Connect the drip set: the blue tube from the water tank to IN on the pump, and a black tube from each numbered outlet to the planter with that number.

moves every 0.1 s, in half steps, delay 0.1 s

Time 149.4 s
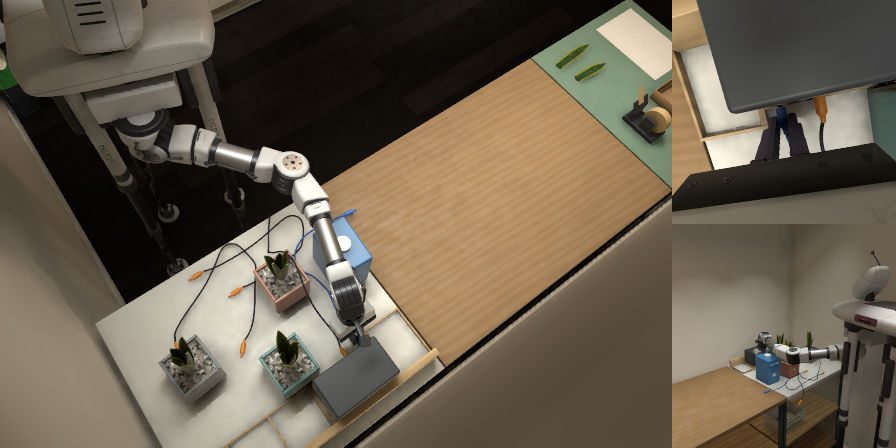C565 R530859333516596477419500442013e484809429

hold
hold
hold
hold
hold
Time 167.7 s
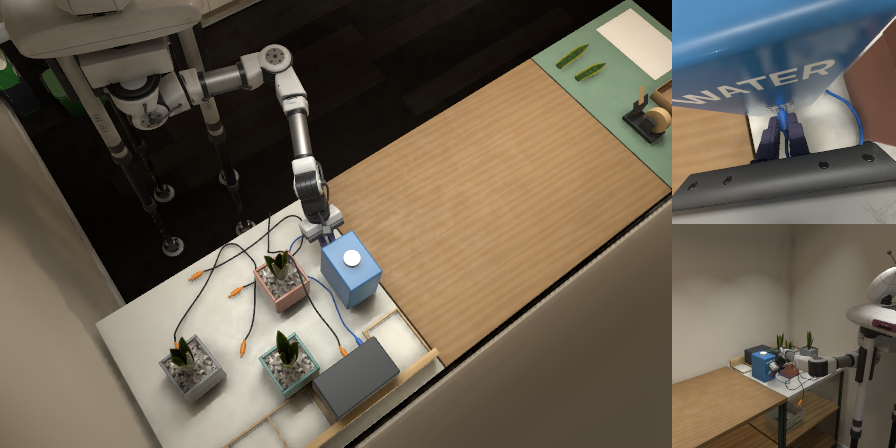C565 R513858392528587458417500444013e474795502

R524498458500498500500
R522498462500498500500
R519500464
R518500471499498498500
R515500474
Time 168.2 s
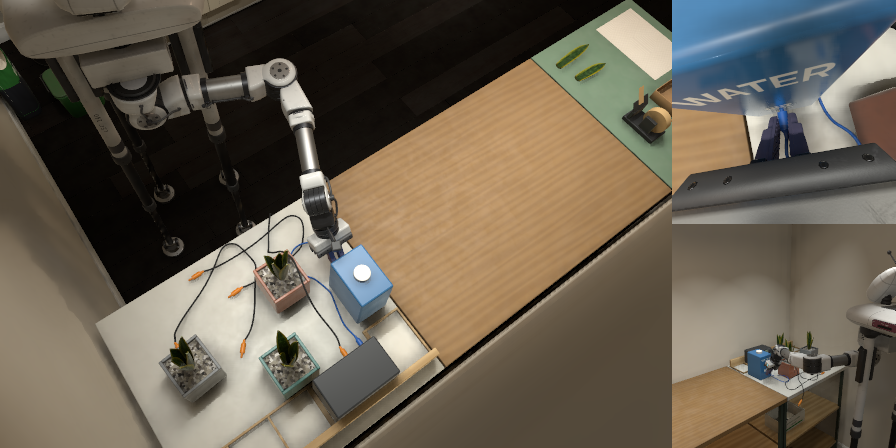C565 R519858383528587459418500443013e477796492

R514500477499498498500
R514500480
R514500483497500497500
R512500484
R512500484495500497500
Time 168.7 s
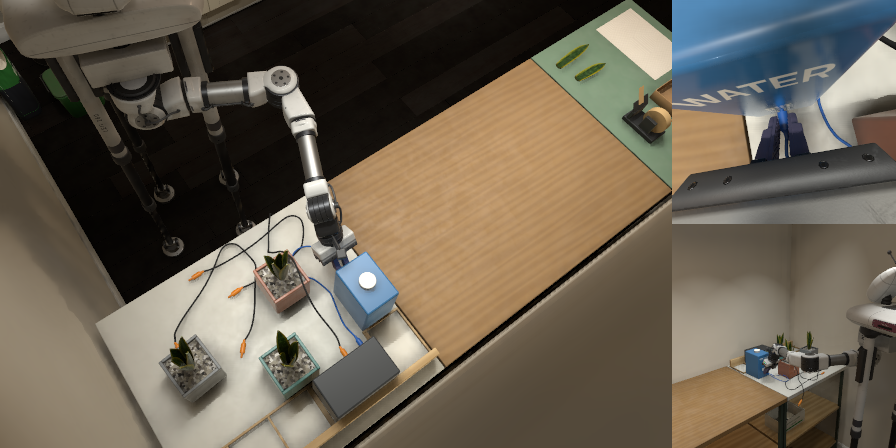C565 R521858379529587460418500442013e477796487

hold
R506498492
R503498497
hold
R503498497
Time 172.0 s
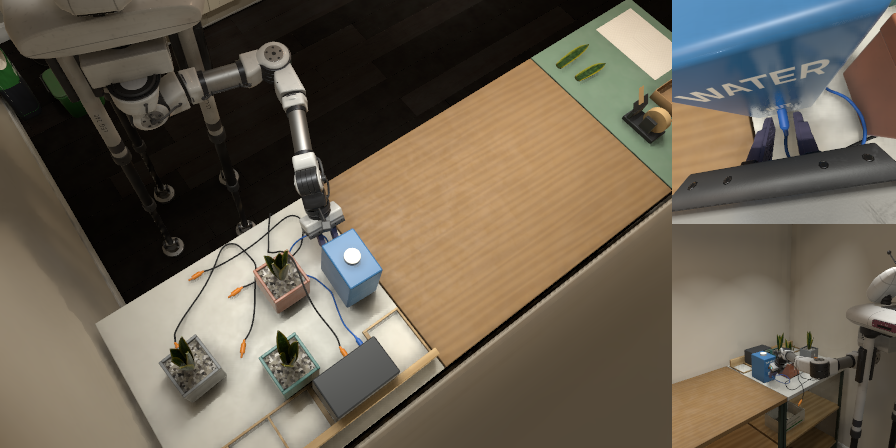C565 R512854397528585455415500447027e471794510

R459454535508514503497
R432466541518532508507
R407478549527546513500
R386490555536558514500
R378498561540560510500
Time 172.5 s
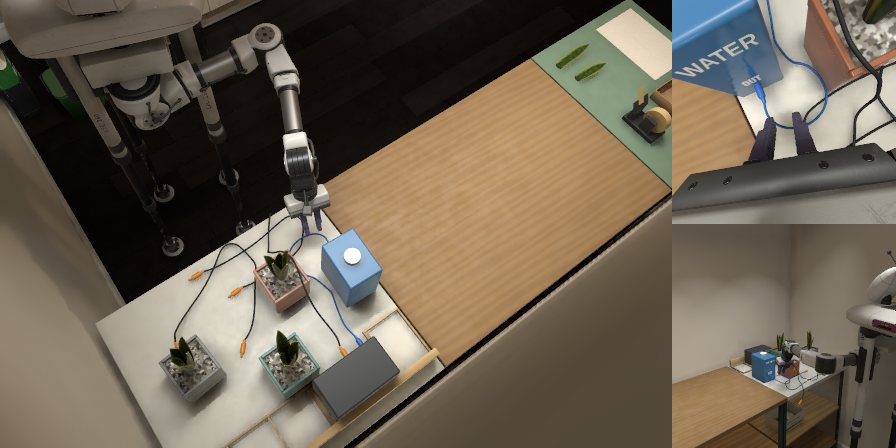C565 R494846408510593465404501473024e466785516

R379500563541560507500
R388500560535556504500
R407508552528548502500
R429520538521536500500
R457534521513522499500
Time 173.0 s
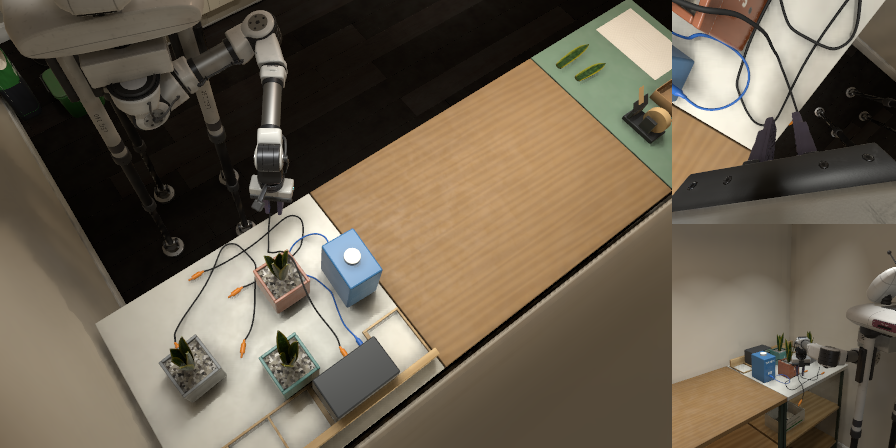C565 R469848422499599490401501517024e464776517

R478540508507510499500
R491528502503504500500
hold
hold
R500500500
hold
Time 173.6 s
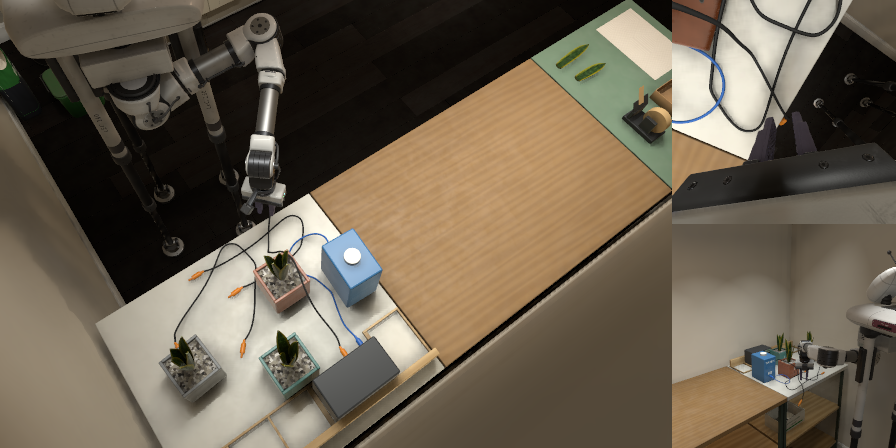C565 R466853423499600493402500522024e465778516

R501512502500494500496
R503530503500482500500
R504546505500474500500
R504552505501472502506
R504550505500478500500
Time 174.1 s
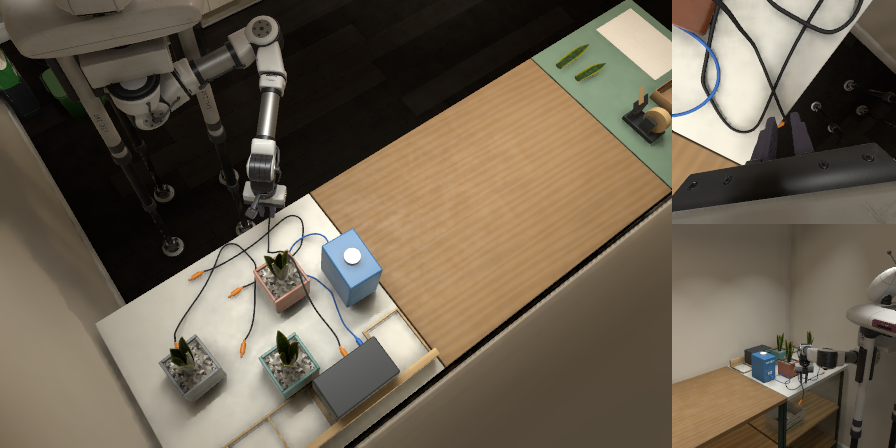C565 R466863424499600493400500505020e466781515

R503542503500486500500
R501530502500492500500
hold
hold
hold
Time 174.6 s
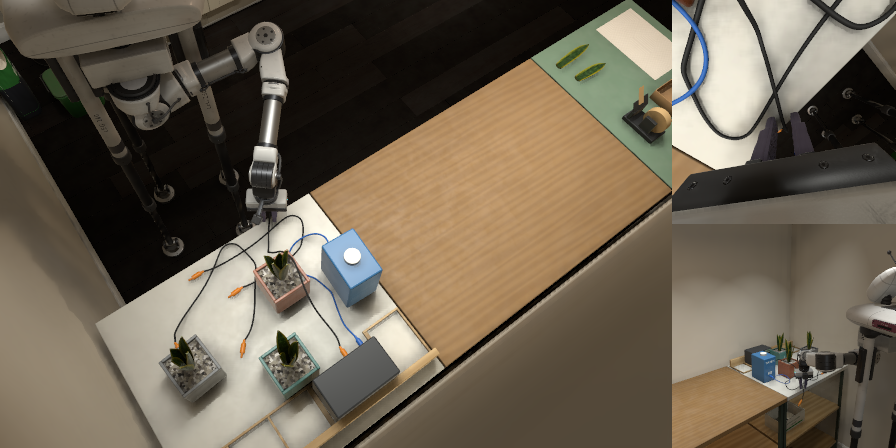C565 R467868424500600493400500500020e467784515

R500500500500500500495
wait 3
R500500500500500500496
hold
R500500500500500500497
hold
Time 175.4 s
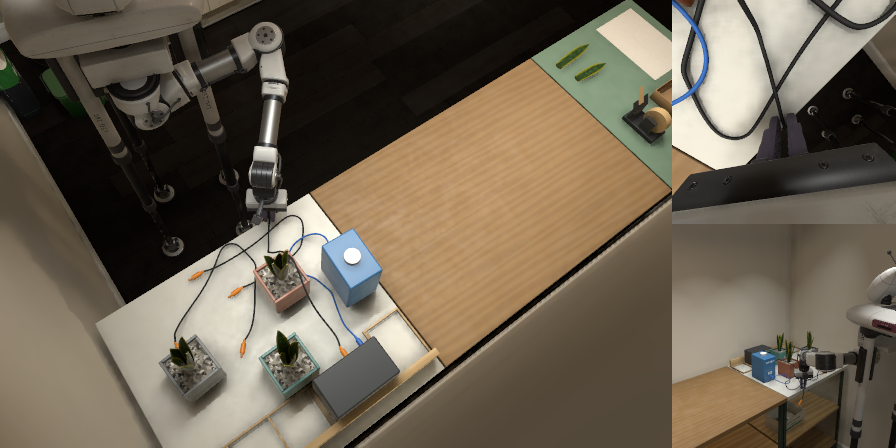C565 R467868424500600493400500500005e467784515

R500500500500500500497
hold
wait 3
R500500500500500500505
hold
hold
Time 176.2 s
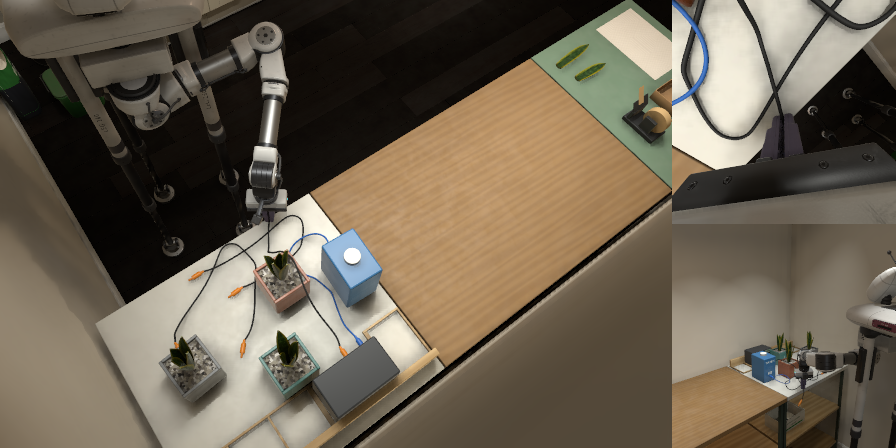C565 R467868424500600493400500500004e467784515

hold
hold
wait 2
R500480503502504499500
R502460506503508500500
R504442507503510500500
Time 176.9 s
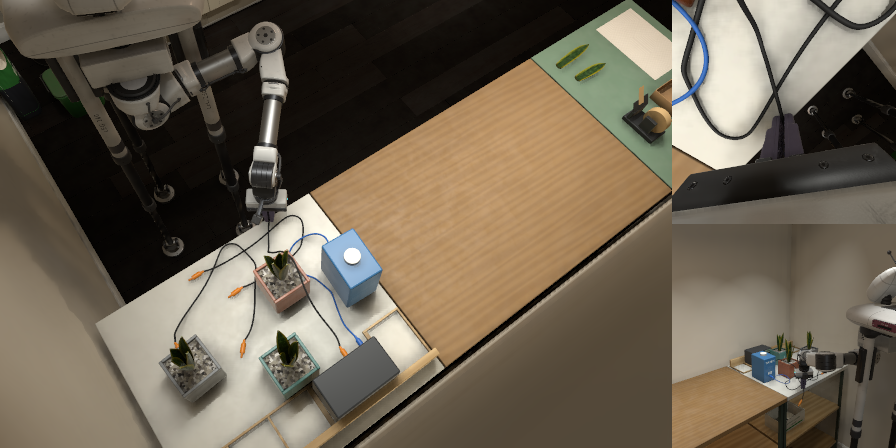C565 R467864425500600494400500502004e467781515

R507438508506512500500
R509436508506514500500
R511436506506514500500
R515434508507514499500
R519432507507516499500
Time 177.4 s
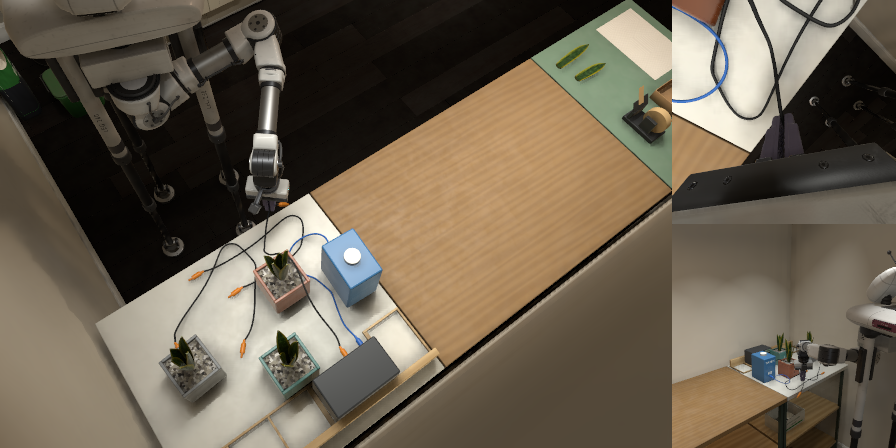C565 R469849426499600498401500512004e464772516

R529432506507520499500
R539436508509524498500
R552440508510526496500
R562444507510526496500
R572450506510528496500
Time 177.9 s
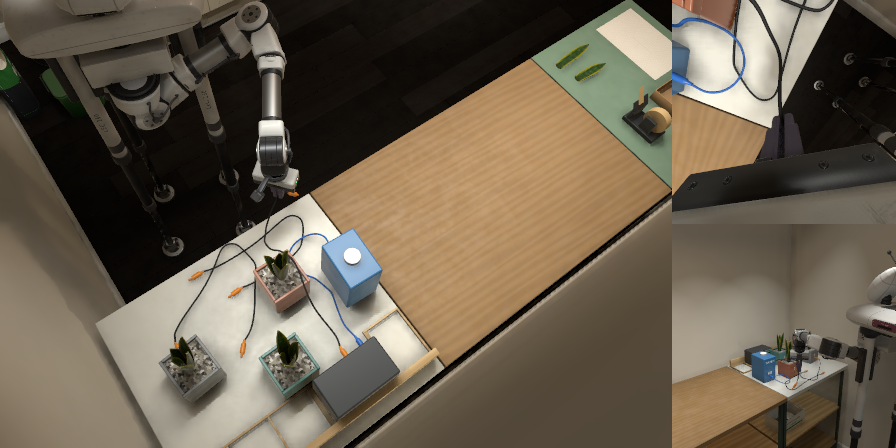C565 R480832428502600506406500534004e463766513

R579458508510528496500
R587470514509530495500
R591482519510528494500
R592494523510528494500
R590504525509526492500
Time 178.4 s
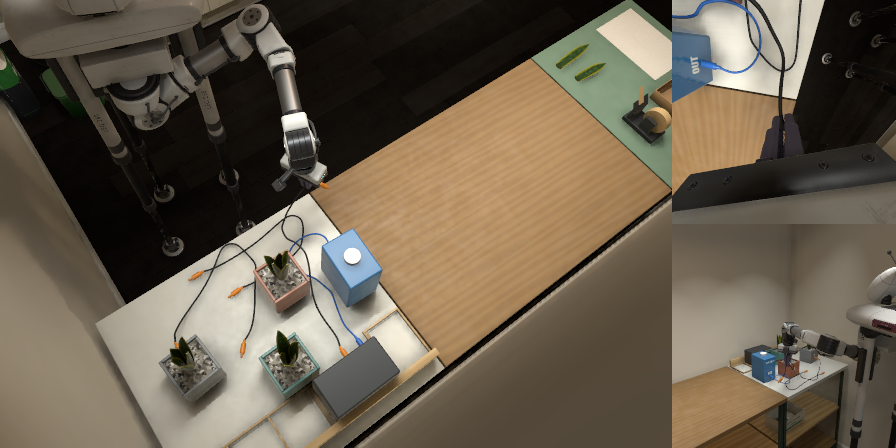C565 R499825432507599512416499554004e465765509

R585514527509524492500
R579516527508522491500
R564516524506518492500
R547512517505512493500
R526508509503506497500
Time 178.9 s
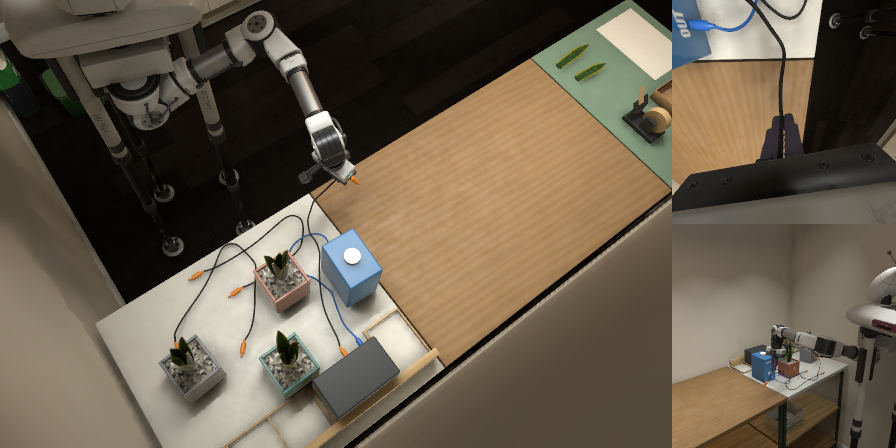C565 R520828438516597517428500569004e467768507

hold
R501500502
hold
hold
hold
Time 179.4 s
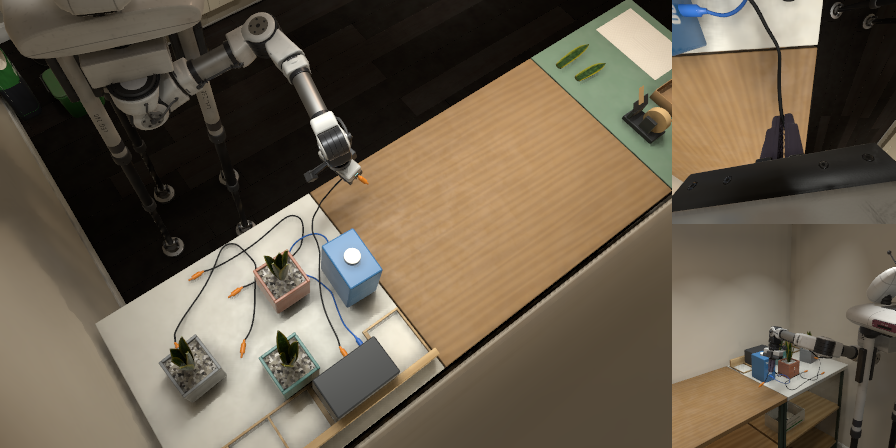C565 R521828439517597517429500570004e467768507

hold
R507520499502506499500
R513542499502510499500
R517562498502514499500
R514568495500514497500
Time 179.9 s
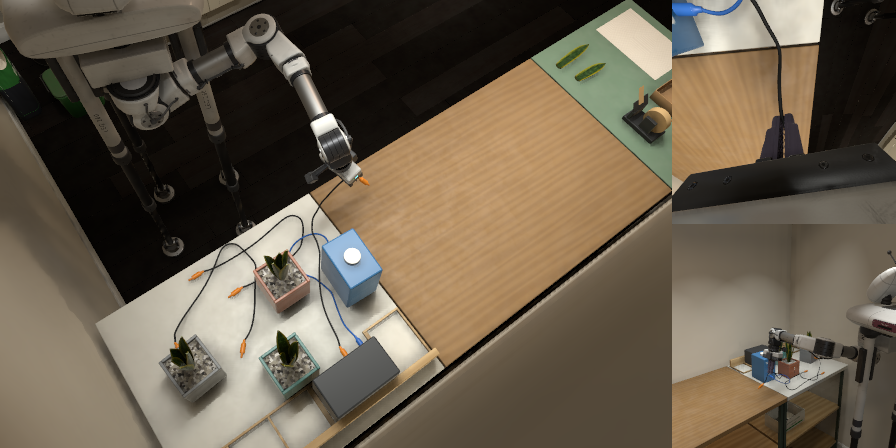C565 R522834439518597517432499573004e468772507

R508570491499514498500
R498570486498514501500
R490564479495514504500
R483558475495512507500
R483552478494510508500
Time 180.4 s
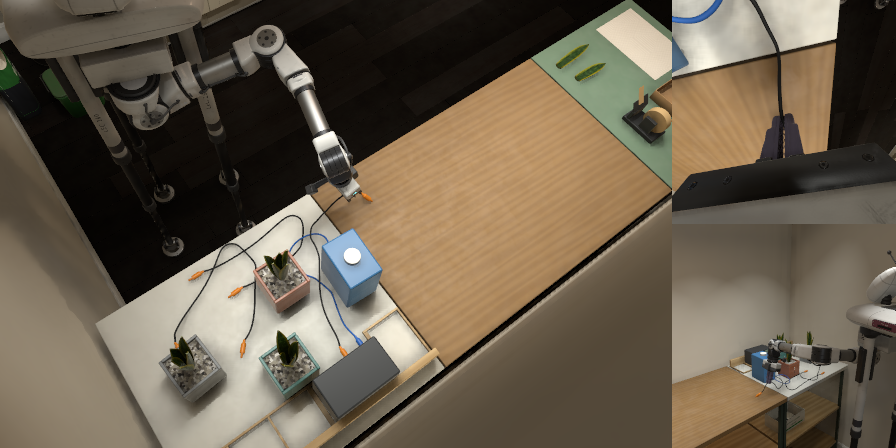C565 R523851435519597514441500581004e471781506

R484550479492508509500
R488548484492508512500
R491546487491506514500
R494540490492504512500
R496534493494504511500
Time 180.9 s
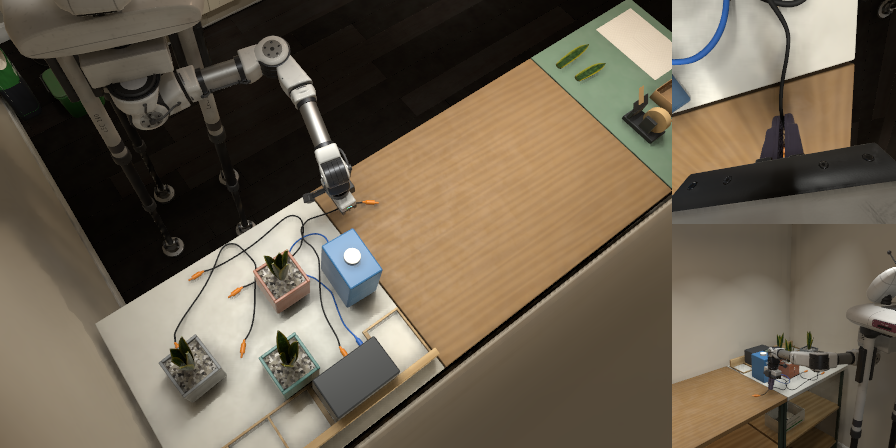C565 R519864431509599506447500585004e472789506

R498520494
hold
hold
hold
R500500500498500501524
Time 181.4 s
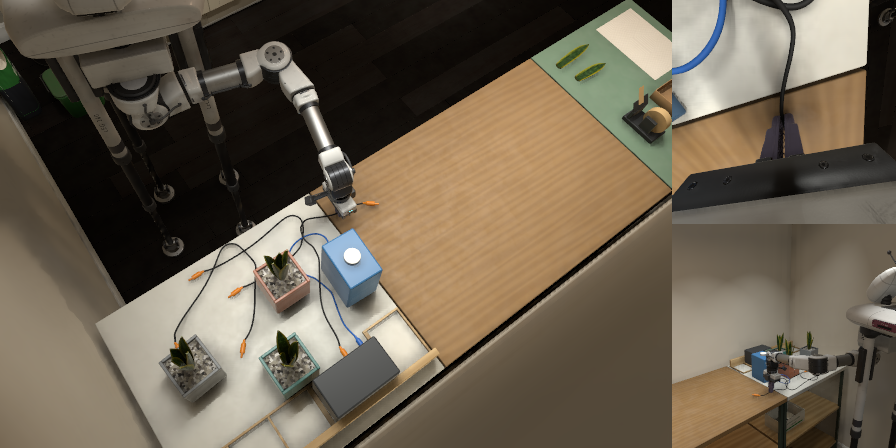C565 R519867430506600504448500585004e473791505

hold
hold
hold
hold
hold
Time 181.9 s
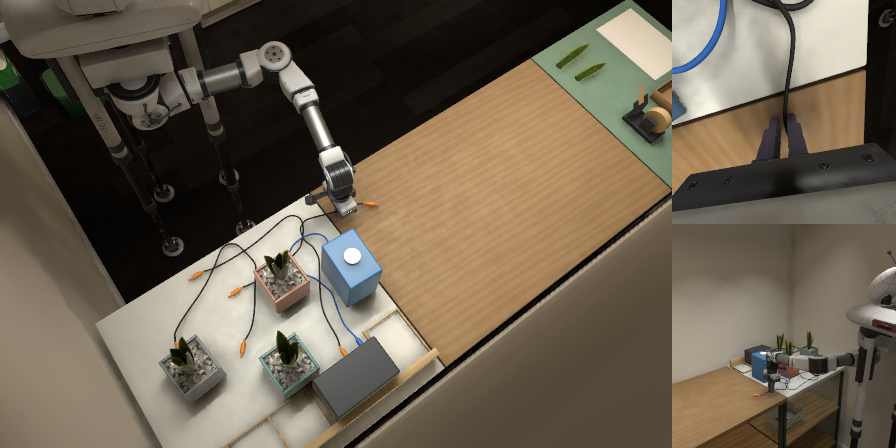C565 R519867430505600503448500585025e472792505

hold
hold
hold
hold
hold
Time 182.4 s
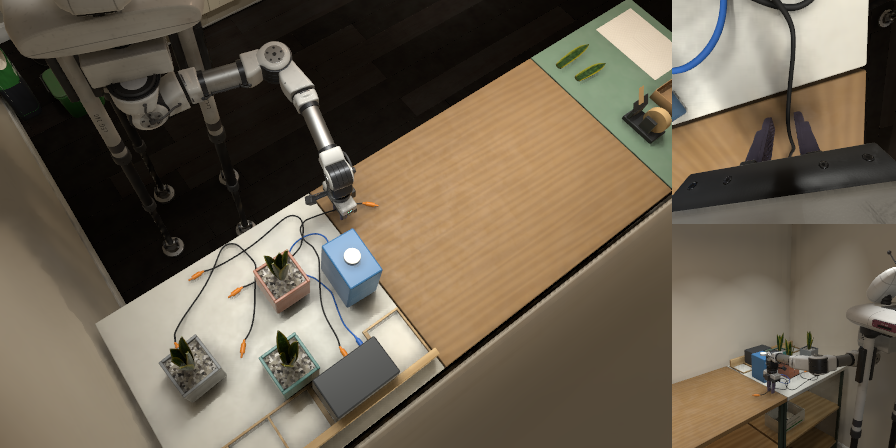C565 R519867430505600503448500585028e472792505

hold
R500476500
R497452500
R495434497
R488436495500498500500
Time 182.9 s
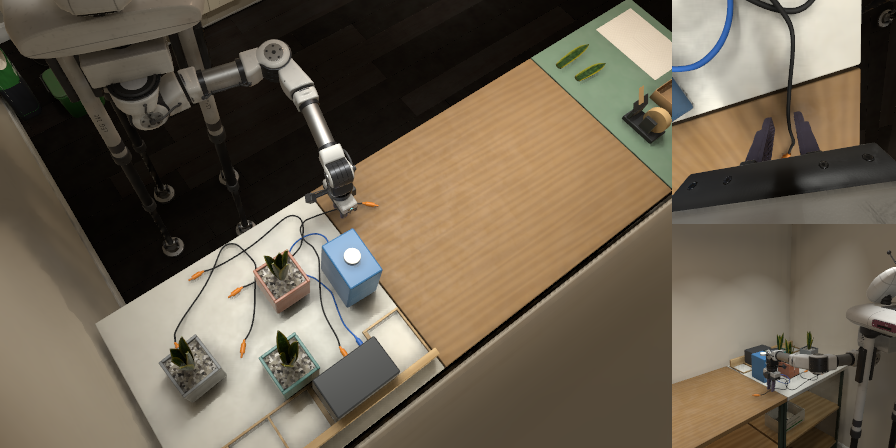C565 R519860430506600503448500586028e472788506

R467444481498496501500
R444456469497494503500e495482504
R420470453494492502500e499490498
R407480445494488502500
R396486439493488501500
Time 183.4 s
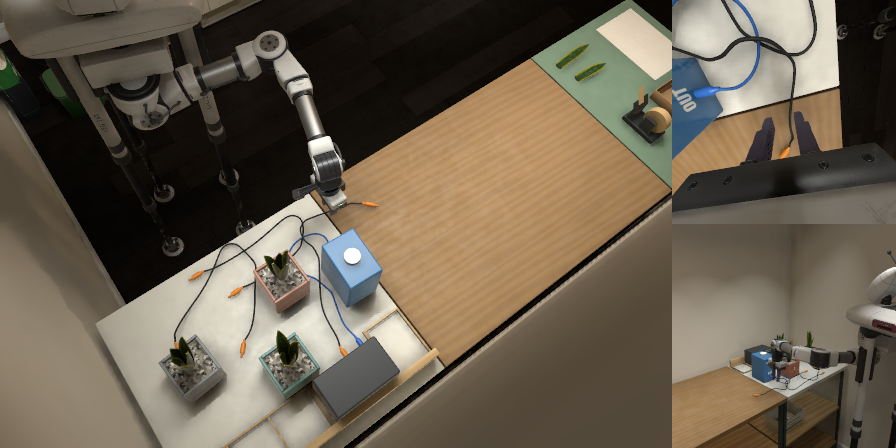C565 R506849423505600501444502583028e471782506

R391488436491488502500
R386494433490488504500
R383496430489486502500
R382500428487486501500
R382502428486488499500
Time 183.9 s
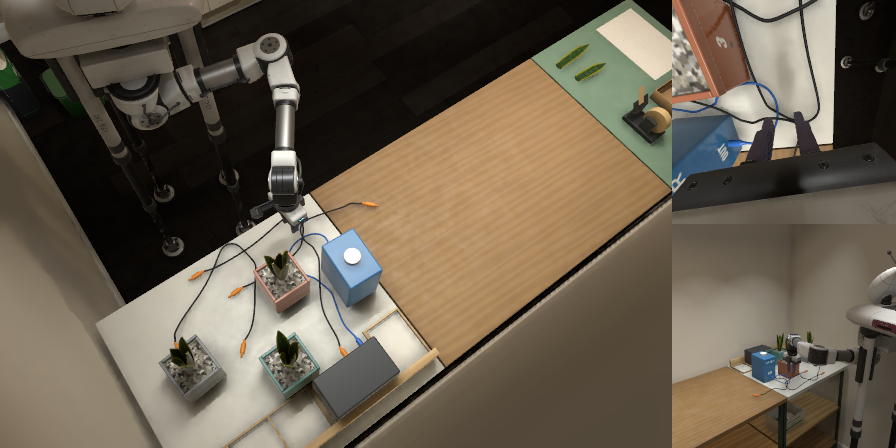C565 R475847404505600492434509574028e473780498

R382504428486488499500
R386504424486488499500
R405502416487492503500
R429504406488496508500e515522410
R460512405492498512500
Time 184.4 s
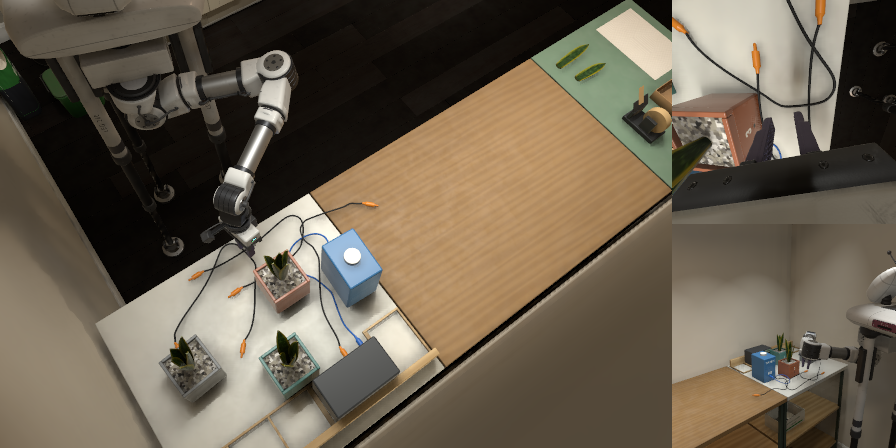C565 R449847384504598482428516568028e477781479

R480522414495500515500
R494532439
R498536464497502505500
R501526486
R502510496498500501500
